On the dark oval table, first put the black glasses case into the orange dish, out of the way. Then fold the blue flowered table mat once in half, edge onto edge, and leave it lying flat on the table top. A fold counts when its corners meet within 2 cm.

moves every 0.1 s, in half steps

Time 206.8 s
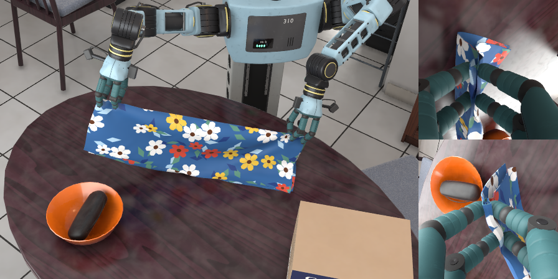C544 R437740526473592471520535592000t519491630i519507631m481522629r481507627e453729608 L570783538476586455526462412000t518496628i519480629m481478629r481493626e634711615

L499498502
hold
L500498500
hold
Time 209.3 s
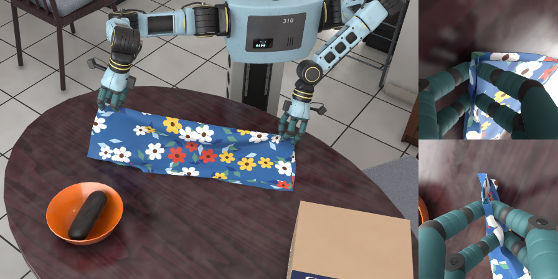C544 R433765550473596487529520594000t519491630i519507631m481522629r481507627e437745626 L567802557478587457521461410000t518496628i519480629m481478629r481493626e634711614

hold
hold
hold
hold
hold
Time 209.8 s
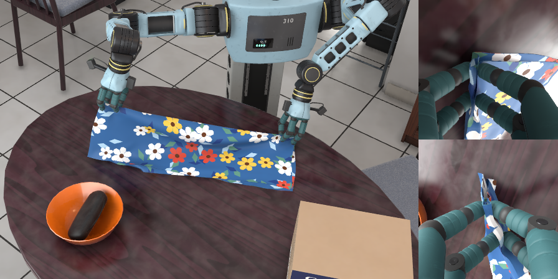C544 R433765550474596488530520593000t519491630i519507631m481522629r481507627e438745625 L567802557478588457521461410000t518496628i519480629m481478629r481493626e634711614

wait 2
R496494499497502498500 L499482484497502498500
R489490495496504495500 L496462468496504495500
R483486490494508491500 L493442445497508490500
R479484485491510488500 L491428431497510488500
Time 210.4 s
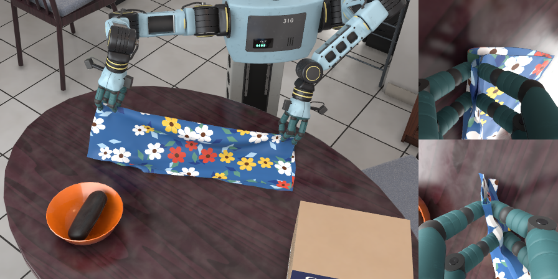C544 R432764549476596487532520593000t519491630i519507631m481522629r481507627e438744625 L566797553480587456518459410000t518496628i519480629m481478629r481493626e634712614

R476482482489510487500 L490420423495512486500
R474480481489510487500 L486416421494512488500
R473480483491510488500 L482418423491512488500
R475482484491512488500 L480420426488512489500
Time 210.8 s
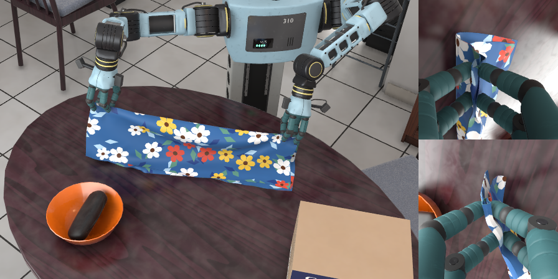C544 R427761546483597484539522589000t518491630i519507631m481522629r481507627e439743623 L564784539483588455509456411000t518496628i519480629m481478629r481493626e631715611

R475482487491512488500 L477422426485510489500
R475482487491512488500 L476422428485510489500
R477480491490510490500 L474424431483510490500
R479480492490510490500 L476426435484510491500
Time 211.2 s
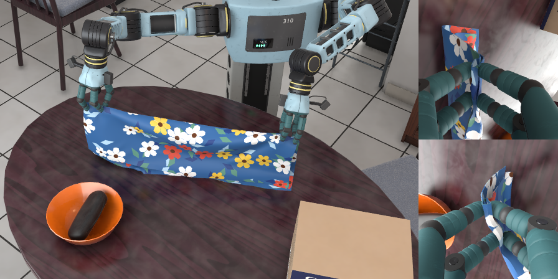C544 R423759543488597480546523585000t518491630i519507631m481522629r481507627e440741621 L560771527486586450500450414000t518496628i519480629m481478629r481493626e622717608

R482478497492510491500 L479428450483508493500
R484476501493508492500 L483430465483506493500
R490472507495506494500 L489432482482504494500
R493468512496504495500 L492434494482504494500
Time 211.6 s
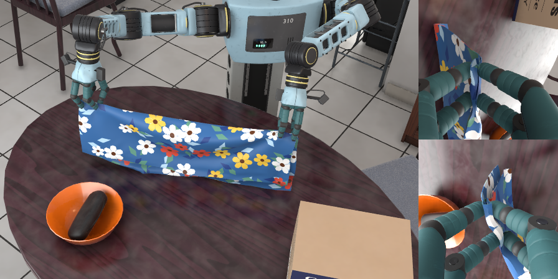C544 R420755542492597477552524582000t518491630i519507631m481522629r481507627e441739620 L557760519487582444494443418000t518496628i519480629m481478629r481493626e615718608

R497468515496504495500 L493438500482504497500
R498472516 L493446502485504497500
R501480513497504498500 L498464503
R500490507498502499500 L500480503
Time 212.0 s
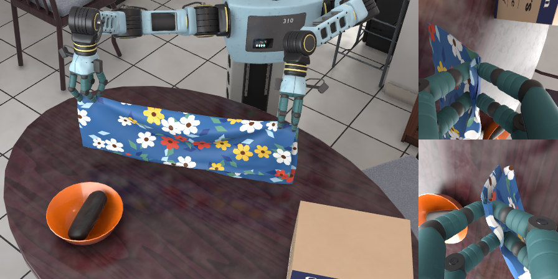C544 R420751544494597475554524581000t518491630i519507631m481522629r481507627e441738621 L556751519488577438491437423000t518496628i519480629m481478629r481493626e614715610

L500492503497500500500
hold
hold
L503498502
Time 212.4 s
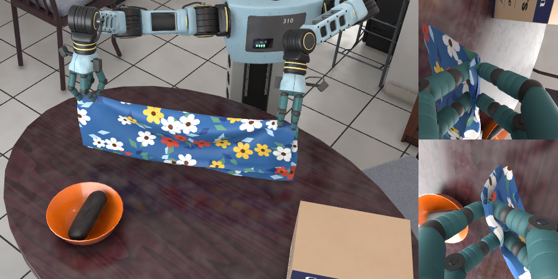C544 R419750545494597475554524581000t518491630i519507631m481522629r481507627e441738621 L555750519488577437491436424000t518496628i519480629m481478629r481493626e614714610

Lr500469469
hold
L505500504
hold
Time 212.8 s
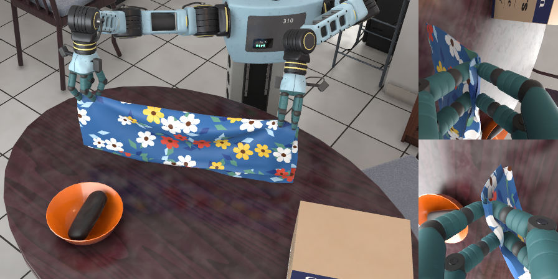C544 R419750545494597475554524581000t518491630i519507631m481522629r481507627e441738621 L555750519488577437491436424000t518496628i519480629m481478629r481493626e614714610

L505498504
hold
hold
hold
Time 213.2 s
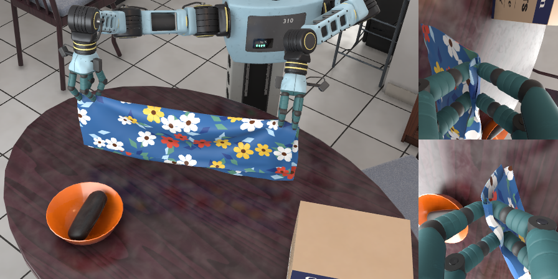C544 R419750545494597475554524581000t518491630i519507631m481522629r481507627e441738621 L556750519488577437491436424000t518496628i519480629m481478629r481493626e615714610

hold
hold
hold
hold
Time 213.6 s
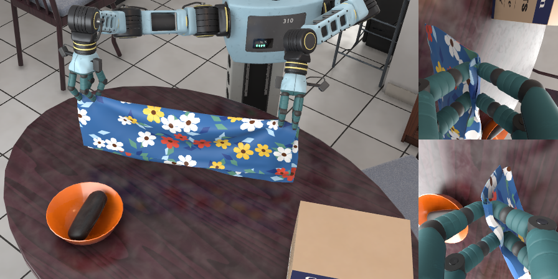C544 R419750545494597475554524581000t518491630i519507631m481522629r481507627e441738621 L556750519488577437491436424000t518496628i519480629m481478629r481493626e615714610

hold
hold
R494498451472496504500 L496502465478496503500
R485500399443494510500 L489504430454492508500
R477504362422492512500 L482506403437490511500
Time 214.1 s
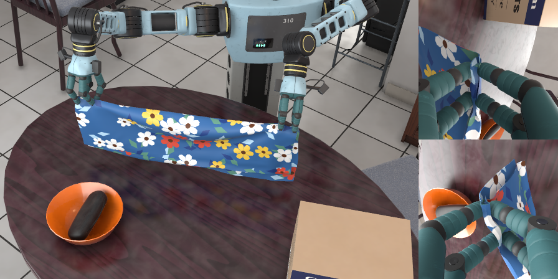C544 R418751538493593464552535578000t518491630i519507631m481522629r481507627e441739621 L555750514488570429494429430000t518496628i519480629m481478629r481493626e613715610

R477510379427492511500 L483512418444494509500e473532483
R505542521484498501500 L503544527498500499500e529506494
R534586674549506491500 L526584643559508491500e576486504
R544634731586508484500 L536628688593510484500
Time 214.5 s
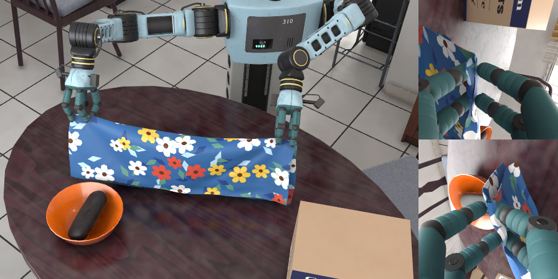C544 R418758533492586450550547572000t518491630i519507631m481522629r481507627e436746628 L555757512489564424496423436000t518496628i519480629m481478629r481493626e616716609

R538662702592506483500 L533654665599510483500
R522632618569504486500 L517628599575508486500
R510580554 L507580545
L503530520
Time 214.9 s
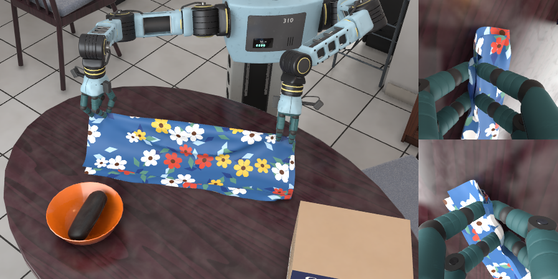C544 R422779559497599487555512583000t518491630i519507631m481522629r481507627e434752637 L558779533493591459488458410000t518496628i519480629m481478629r481493626e621721606

hold
hold
hold
L502500501503500500500
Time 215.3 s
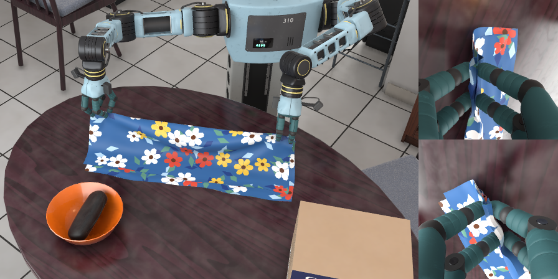C544 R422780561498599490555510583000t518491630i519507631m481522629r481507627e434752637 L559779534493592461487460409000t518496628i519480629m481478629r481493626e621721606

hold
R503500502
hold
R502500501
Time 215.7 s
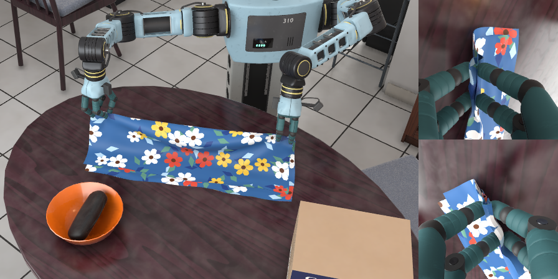C544 R423780560498599490555509583000t518491630i519507631m481522629r481507627e434752637 L559779534493592462487461409000t518496628i519480629m481478629r481493626e621721605

hold
hold
hold
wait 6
R499482487 L499484484496500502500
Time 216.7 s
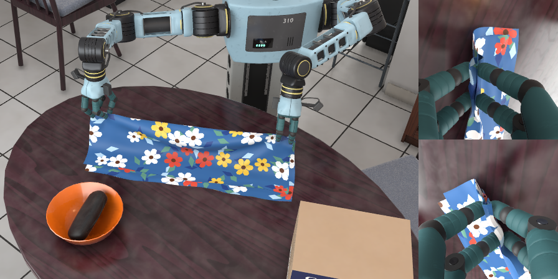C544 R422780560498599490555509583000t518491630i519507631m481522629r481507627e434752637 L559779534493592462487461409000t518496628i519480629m481478629r481493626e621721605

R495464469499500502500 L496470465493500502500
R493448455 L493456448490500503500
R491442448496502502500 L491450441488502503500
R490440446495502504500e526458437 L491448441485502504500
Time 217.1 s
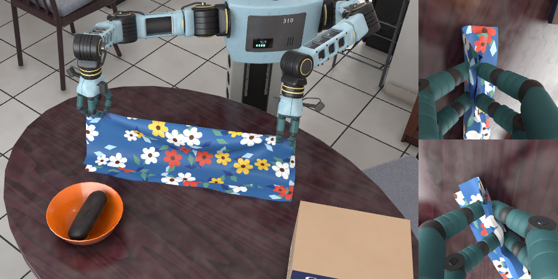C544 R421773553498599489555510583000t518491630i519507631m481522629r481507627e436748629 L557772526492590457487457411000t518496628i519480629m481478629r481493626e616723605

R490440446493502502500e530454442 L493448445482500504500
R492442447494500505500 L492448450481500506500
R492444450492500504500 L493448452481500506500
R493452452 L493456455481500506500
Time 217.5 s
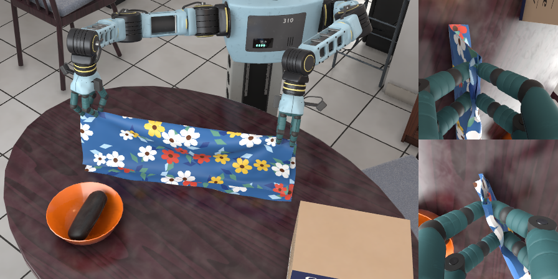C544 R419764544497599486555513582000t518491630i519507631m481522629r481507627e441741620 L556764516489585449489448415000t518496628i519480629m481478629r481493626e611724604

R493460455492500504500 L492464460480498503500
R495468459492500504500 L494470464482498504500
R496476465 L496476468483500503500
R497484473493500502500 L497486473485500504500
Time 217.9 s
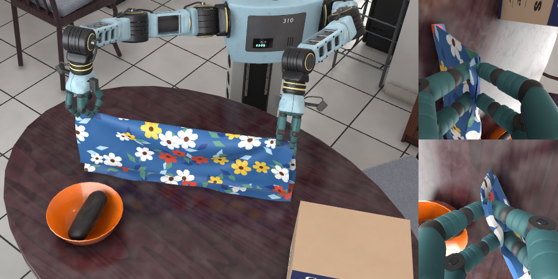C544 R418759536496598483555517582000t518491630i519507631m481522629r481507627e447736612 L554759510488580441490440420000t518496628i519480629m481478629r481493626e606726604

R498494479493500502500 L499496482486500502500
R499500484 L499502487489500502500
R499504487494500501500 L500504490490500503500
R504506488496500502500 L504504491493500502500
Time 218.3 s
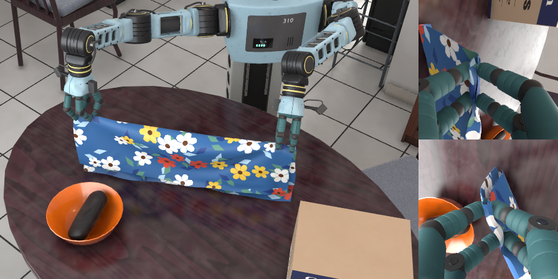C544 R417759533495598480555520581000t518491630i519507631m481522629r481507627e449735609 L554760507487576437491435424000t518496628i519480629m481478629r481493626e606727604

R510504490496500502500 L509504492494500501500
R515502493 L515502493497500500500
R518500496 L520502497
R516498499 L517500500
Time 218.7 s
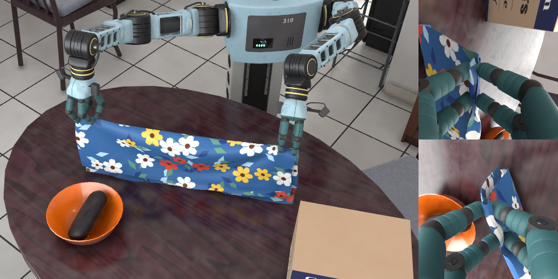C544 R419760531494598479555521581000t518491630i519507631m481522629r481507627e449735609 L555760505487575435491434425000t518496628i519480629m481478629r481493626e607727603

hold
hold
hold
hold
